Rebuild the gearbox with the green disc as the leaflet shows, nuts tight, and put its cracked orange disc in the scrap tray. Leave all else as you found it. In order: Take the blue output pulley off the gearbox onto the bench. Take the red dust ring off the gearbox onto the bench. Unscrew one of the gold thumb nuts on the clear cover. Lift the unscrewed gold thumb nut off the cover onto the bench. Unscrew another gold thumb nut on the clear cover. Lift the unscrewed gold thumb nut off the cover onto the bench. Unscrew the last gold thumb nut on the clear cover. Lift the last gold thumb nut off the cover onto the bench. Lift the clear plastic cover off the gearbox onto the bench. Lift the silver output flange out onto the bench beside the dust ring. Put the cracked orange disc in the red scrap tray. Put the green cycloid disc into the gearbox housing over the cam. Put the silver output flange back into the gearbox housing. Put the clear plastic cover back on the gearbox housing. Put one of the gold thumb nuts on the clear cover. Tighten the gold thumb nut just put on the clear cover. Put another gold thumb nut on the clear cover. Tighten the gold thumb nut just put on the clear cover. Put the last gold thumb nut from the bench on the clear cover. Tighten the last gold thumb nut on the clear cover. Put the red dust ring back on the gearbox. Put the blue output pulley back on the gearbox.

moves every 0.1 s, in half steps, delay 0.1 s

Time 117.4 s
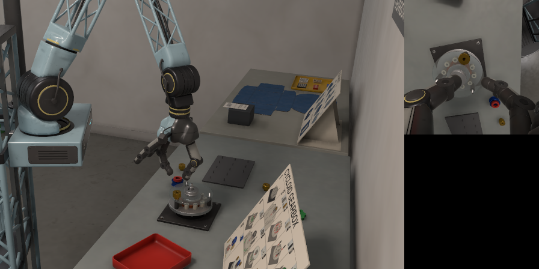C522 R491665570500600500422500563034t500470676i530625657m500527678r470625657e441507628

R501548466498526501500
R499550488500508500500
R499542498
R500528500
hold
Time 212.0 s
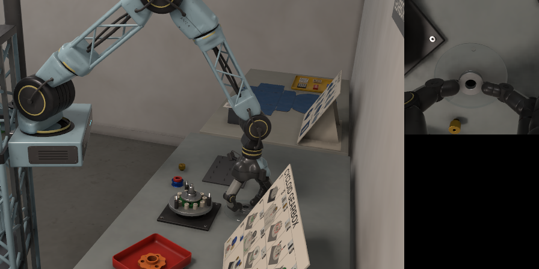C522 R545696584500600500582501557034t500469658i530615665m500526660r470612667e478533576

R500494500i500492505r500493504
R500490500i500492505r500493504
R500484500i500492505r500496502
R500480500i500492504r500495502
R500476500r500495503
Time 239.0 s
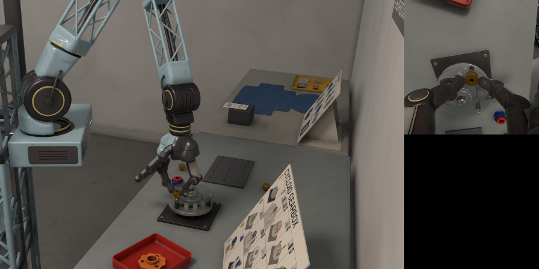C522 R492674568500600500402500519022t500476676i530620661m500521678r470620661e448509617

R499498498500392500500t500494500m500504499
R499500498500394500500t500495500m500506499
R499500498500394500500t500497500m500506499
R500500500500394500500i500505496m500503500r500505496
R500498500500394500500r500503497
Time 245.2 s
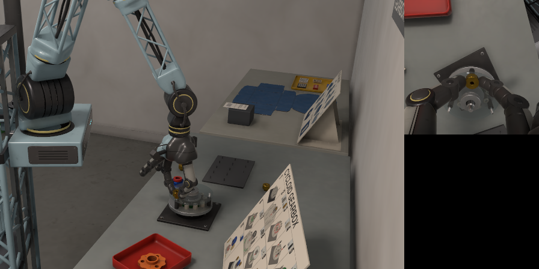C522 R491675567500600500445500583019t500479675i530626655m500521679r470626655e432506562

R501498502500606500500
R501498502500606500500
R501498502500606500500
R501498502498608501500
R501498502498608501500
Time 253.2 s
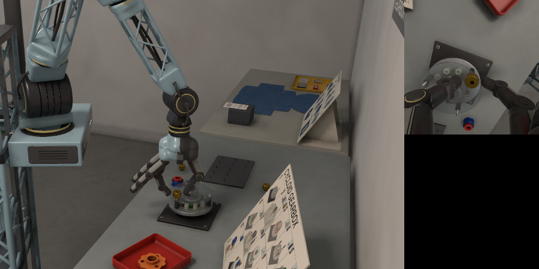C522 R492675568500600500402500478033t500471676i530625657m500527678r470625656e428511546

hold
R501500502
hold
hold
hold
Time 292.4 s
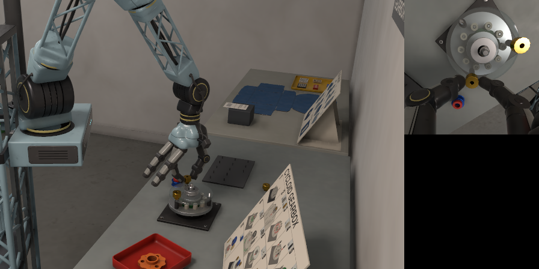C522 R498674592500600500416500447020t500478677i530626655m500521680r470626655e440513552

Rt500508499m500491498
Rt500509499
Rt500510497m500489496
Rt500510496
Rt500510494
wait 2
R500500500500542500500
R500500500500584500500
R500500500500608500500
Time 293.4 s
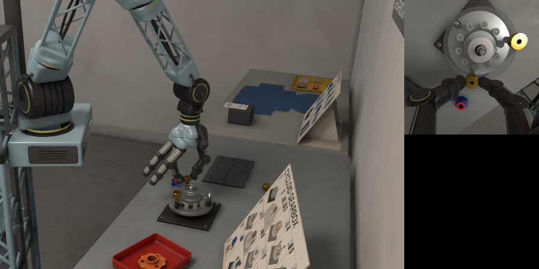C522 R498675592500600500404500471019t500479675i530626655m500521679r470626655e440512556

R498500501500610500500
R498500501500608500500
R498500501500606500500
R500500500499606498500
R500500500499606498500
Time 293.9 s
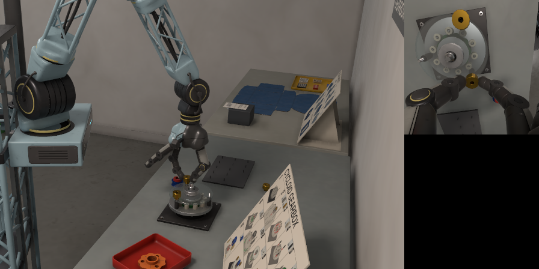C522 R498675592500600500421500561019t500479675i530626655m500521679r470626655e440507569

R499500502500608500500
R498500501500608500500
R500500500500606500500
R501500502500606500500
R501500502500606500500
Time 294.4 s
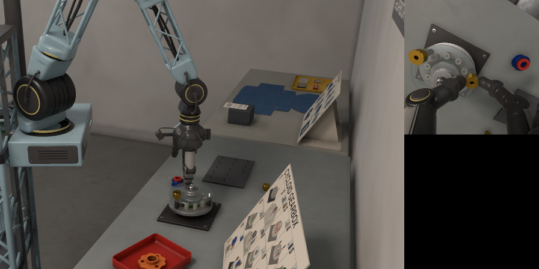C522 R498675592500600500503500600019t500479675i530626655m500521679r470626655e441505580

R501500502498606501500
R501500502498606501500
R501500502500606500500
R501500502500608500500
R501500502500608500500
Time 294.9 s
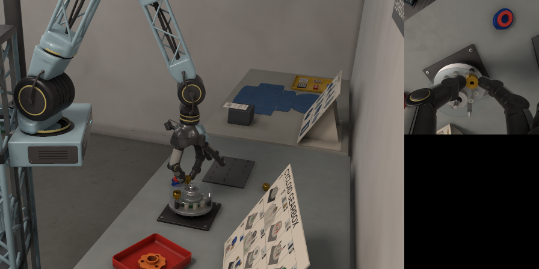C522 R498675592500600500583500556019t500479675i530626655m500521679r470626655e441504590

R501500502500606500500
R501500502500606500500
R501500502498606501500
R501500502499606502500
R501500502500606500500
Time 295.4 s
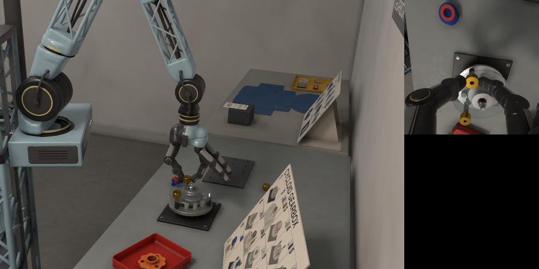C522 R498675592500600500590500457019t500479675i530626655m500521679r470626655e442504599

R500502500500606500500
R500500500500606500500
R500500500501608502500
R500500500500608500500
R500502500500606500500
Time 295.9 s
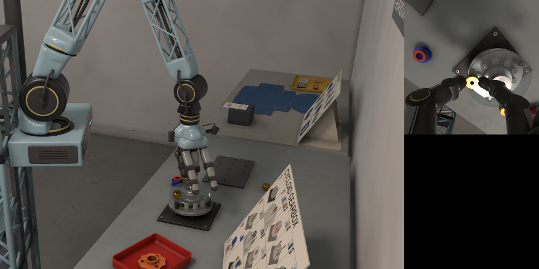C522 R498675592500600500527500404019t500479675i530626656m500521679r470626655e443505609

R500502500500606500500
R500500500501606502500
R500500500500606500500
R500502500500606500500
R500502500500606500500
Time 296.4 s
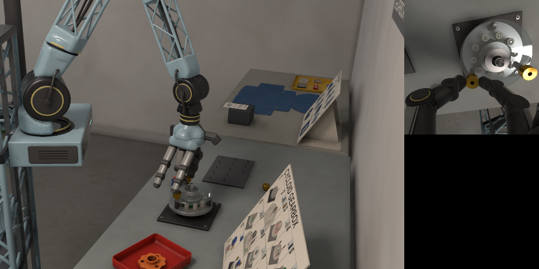C522 R498675592500600500438500422019t500479675i530626656m500521679r470626655e444507619

R500502500501608502500
R498502501500608500500
R498502501500606500500
R498502501500606500500
R498502501501606502500e506520552
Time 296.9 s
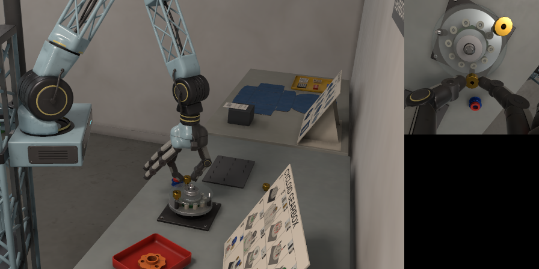C522 R498675592500600500400500505019t500479675i530626656m500521679r470626655e445510632

R499502502500606500500
R499502502500600500500
R499502502500564500500
R499502502500526500500
hold
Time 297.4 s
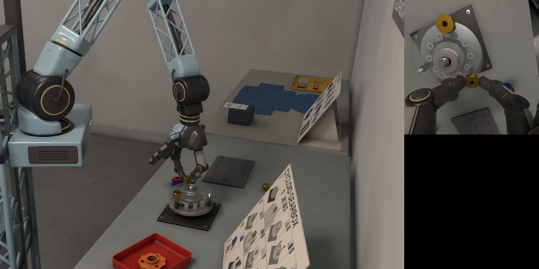C522 R498675592500600500425500566019t500479675i530626656m500521679r470626655e446515642

hold
Rt500500501m500495499
R499500502501490502500t500500501m500498500e502504508
R499498502500456500500t500500499m500501500
R501500502500418500500t500501499
R500498500500396500500t500500499m500501500
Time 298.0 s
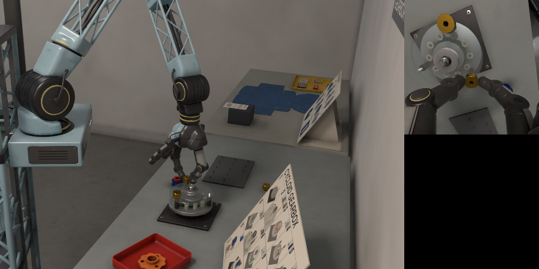C522 R498675592500600500414500551022t500476676i530626656m500521679r470626655e446513639

R500498500500390500500m500501500
R501498502500390500500t500498499m500503499
R500498500500392500500t500494500m500508499
R499498498500394500500t500493500i500499501m500505499r500499501
R500500500500394500500t500496501
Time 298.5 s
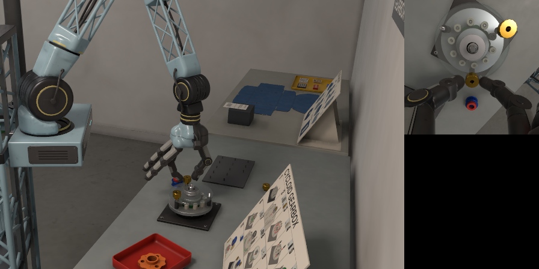C522 R498674592500600500413500451032t500472675i530626656m500528678r470626655e444508626

R500500500500392500500
R500500500502392499500m500499500r500499501
R498500501502394499500
R498498499500394500500
R500498500500394500500
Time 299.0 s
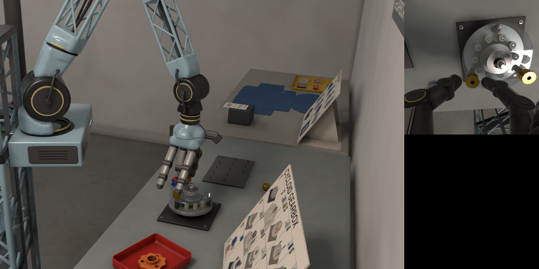C522 R498674592500600500479500402033t500470676i530625656m500527678r470625656e443506614

R500500500500394500500
R500500500502394499500
R499500498502394499500
R499500498500394500500
R500500500500394500500
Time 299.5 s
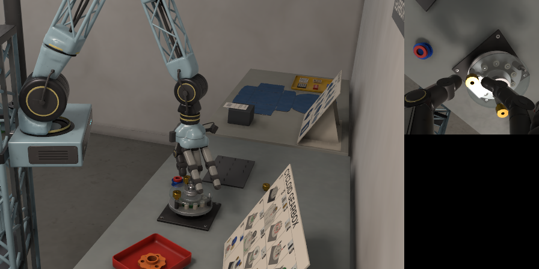C522 R498674592500600500567500426033t500470676i530625656m500527678r470625657e442504604

R500500500500394500500
R499500498500394500500
R499500498500394500500
R500500500500394500500
R500500500501394502500
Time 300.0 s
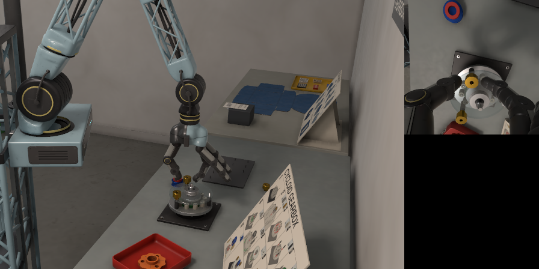C522 R498675592500600499599500511033t500470676i530625656m500527678r470625657e441504596

R500500500501394502500
R500500500502394499500
R500500500502392499500
R499500498500392500500
R502500499500394500500
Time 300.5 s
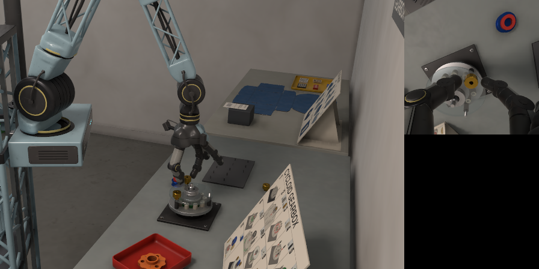C522 R498674592500600500549500587033t500470676i530625656m500527678r470625657e441505586

R500500500500394500500
R499500498500394500500
R499500498500394500500
R500500500500394500500
R500500500500394500500
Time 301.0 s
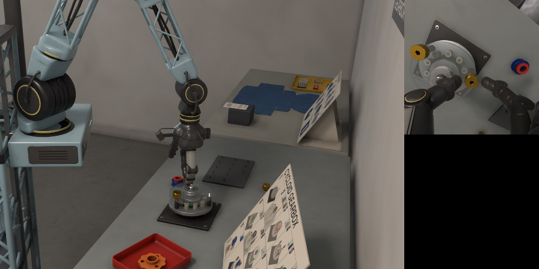C522 R498674592500600500459500591033t500471676i530625656m500527678r470625657e440506576

R500502500500394500500
R500502500500394500500
R500500500500394500500
R500500500500394500500
R502502499500394500500
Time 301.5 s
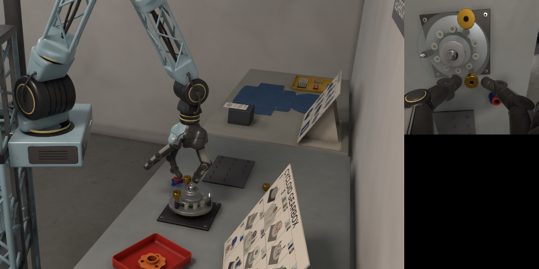C522 R498675592500600500402500520033t500471676i530625656m500527678r470625657e440509565

R500504500500394500500
R500504500500400500500
R500502500500434500500
hold
hold
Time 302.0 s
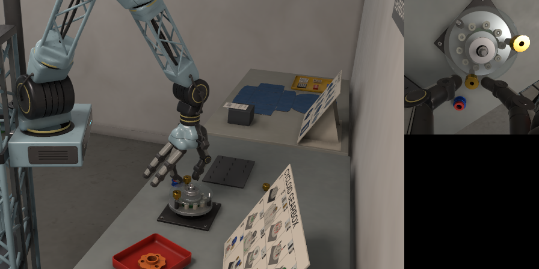C522 R498675592500600500416500446033t500471676i530625656m500527678r470625657e440513554

hold
hold
Rt500508500i500501499m500495501r500501499
hold
Rm500494501
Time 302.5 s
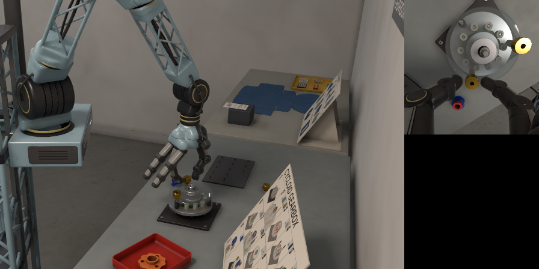C522 R498675592500600500415500447023t500476676i530626656m500523679r470626656e440513555

Rt500504500m500493500
Rt500504500m500492499
Rt500505499m500491498
Rt500507498
Rt500508497
Rt500509497
Rt500510496
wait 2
R498500501500542500500
R498500501500584500500
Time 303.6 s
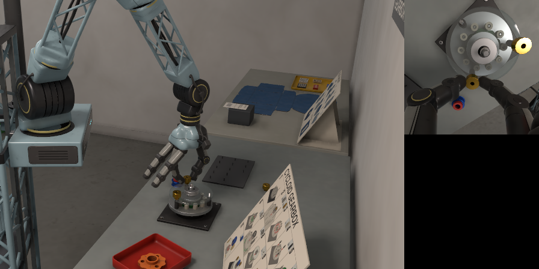C522 R498675592500600500414500448019t500479676i530626656m500521680r470626656e441512556

R498500501500606500500
R498498501500608500500
R498500501500608500500
R498500501500608500500
R496498501500608500500
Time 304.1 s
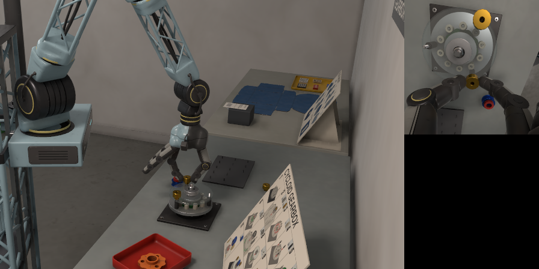C522 R498675592500600500411500545019t500479676i530626655m500521680r470626656e441508569

R498498501500608500500
R499500502500608500500
R499500502500608500500
R499498502500608500500
R499498502500608500500
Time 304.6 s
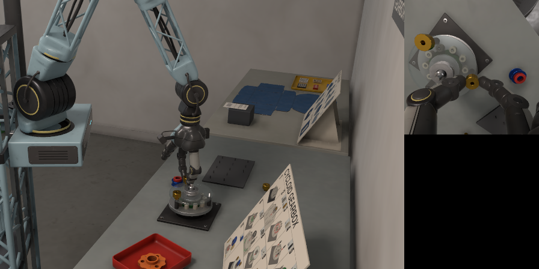C522 R498675592500600500484500599019t500479676i530626655m500521680r470626656e441506580

R499500502500608500500
R499500502498608501500
R501498502498608501500
R501498502500608500500
R501500502499608498500
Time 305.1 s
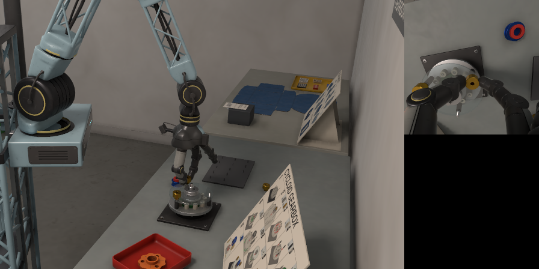C522 R498675592500600500564500577019t500479676i530626655m500521680r470626656e442505589

R501500502500608500500
R501498502498606501500
R501498502500606500500
R501500502500608500500
R500500500500608500500
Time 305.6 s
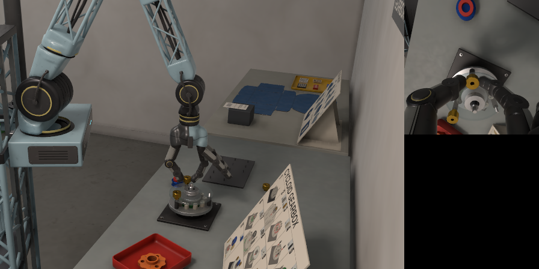C522 R498675592500600500600500493019t500479676i530626655m500522680r470626656e442504599

R501500502501606502500
R500498500500606500500
R500500500500606500500
R500500500498608501500
R500500500499608502500
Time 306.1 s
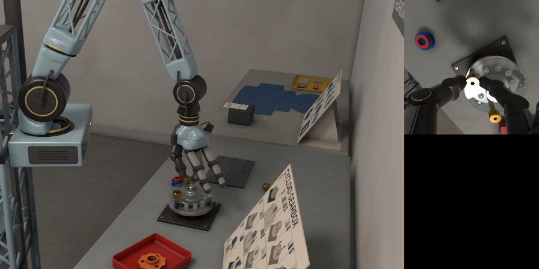C522 R498675592501600500553500415019t500480676i530626655m500522680r470626656e443505608

R500498500500606500500
R499498498500606500500
R498500499500606500500
R498500501500606500500
R498498501500606500500
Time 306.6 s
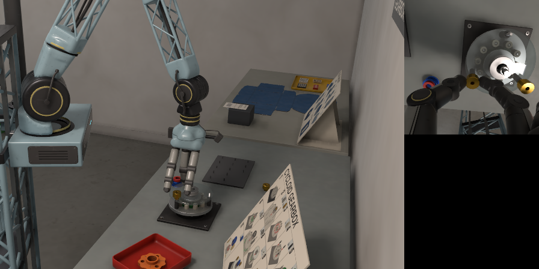C522 R498675592500600500462500407019t500479676i530626655m500522680r470626656e444507619

R498500501500608500500
R498500501501608502500
R496500501501606502500
R496500501500606500500
R496500501500606500500
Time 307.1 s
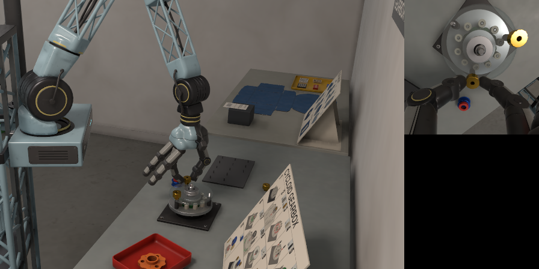C522 R498675592500600500403500476019t500479676i530626655m500522680r470626656e446511631

R496500501500606500500
R496500501500606500500
R497500503500600500500
R497500503501566502500
R499500502t500501500
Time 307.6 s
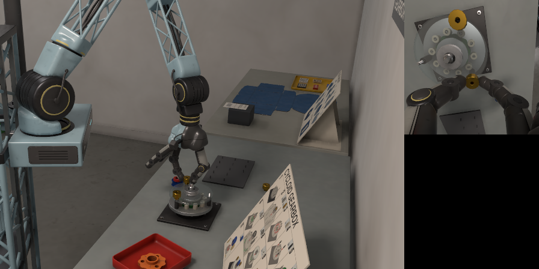C522 R498675592501600500422501562019t500479676i530626655m500521680r470626656e447516645

hold
Rt500502500
Rt500505499
Rt500503499m500497499
R501498502t500501500m500501500e498504509
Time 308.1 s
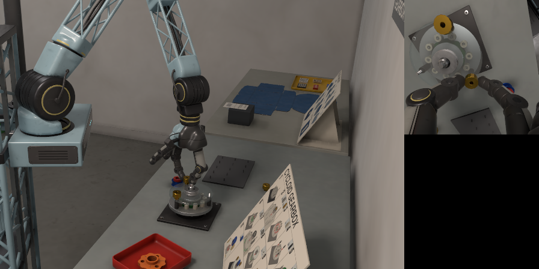C522 R498675592500600500425500566020t500477677i530626655m500520680r470626656e447517645

R501498502500476500500t500499500e498498499
R499498502500436500500m500501500
R498498501500404500500t500499500m500501500
R499496498500394500500t500499500m500502500
R500498500500392500500t500496499m500505499
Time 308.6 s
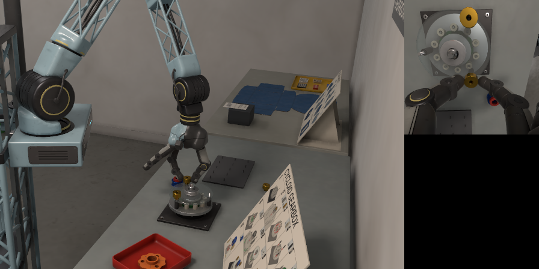C522 R498675592500600499400500506024t500475677i530626655m500523680r470626656e446513638

R500498500500392500500t500492499i500499501m500507499r500499501
R500500500502394499500t500495499m500505499
R500498500502394499500t500498499m500502499
R500498500500394500500
R500500500500394500500t500501500
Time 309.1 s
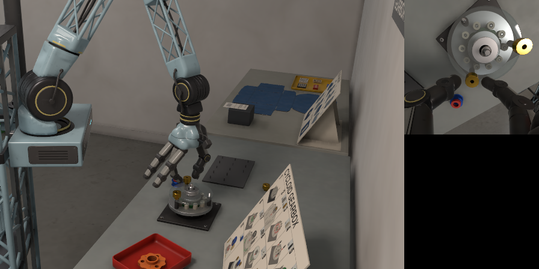C522 R498675592500600500430500429034t500470676i530625656m500527679r470625656e444508624

R500500500500394500500
R500500500500394500500
R498498501502392499500
R498500501502392499500
R499500498500394500500
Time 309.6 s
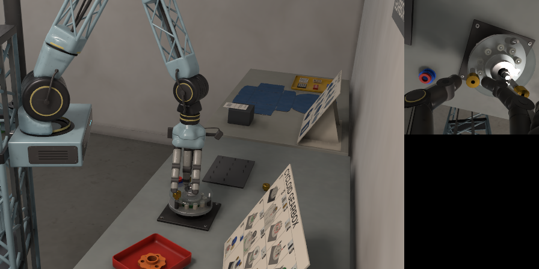C522 R498675592500600500526500404034t500470676i530625656m500527678r470625657e443505613

R500500500500394500500
R500498500500394500500
R499500498500394500500
R499500498500394500500
R500500500501394502500
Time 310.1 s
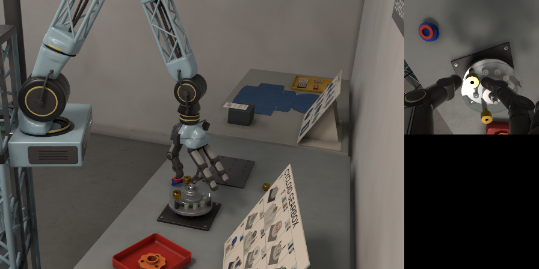C522 R498675592500600499590499456034t500470676i530625656m500527678r470625657e442504603

R500500500502394501500
R500500500502394499500
R499500498500394500500
R499500498500394500500
R500500500500394500500
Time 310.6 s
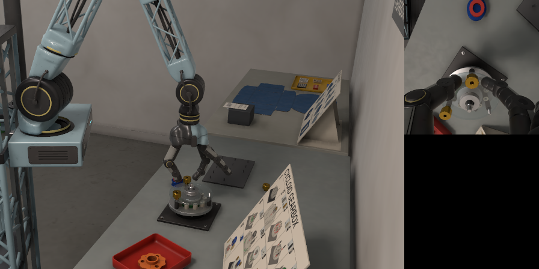C522 R498675592500600499588500547034t500470676i530625656m500527678r470625657e442504594

R500500500500394500500
R500500500500394500500
R500500500500394500500
R501500498500394500500
R500500500501394502500
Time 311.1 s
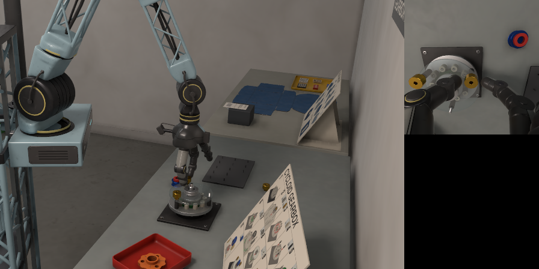C522 R498675592500600499514501599034t500470676i530625656m500527678r470625657e441505585

R500500500501392502500
R502500499500392500500
R499500498502394499500
R500500500502394499500
R500502500500394500500
